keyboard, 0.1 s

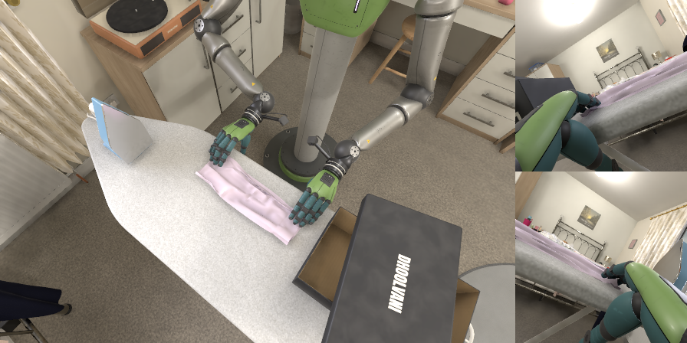R -103 738 424, -34 70 -63, -51 -70 -50, 96, tips 15 -12 123, 21 105 124, 4 108 125, -13 108 121, -28 104 102. L 100 739 258, -52 69 -50, 33 70 63, 96, tips 15 12 123, 21 -106 124, 4 -108 125, -13 -108 122, -28 -105 102. Camera 1588, -2 89 46, 100 2 0

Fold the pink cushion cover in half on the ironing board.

R> d2 w2 L> d2 w3 middle -1 1 0 ring 0 1 0
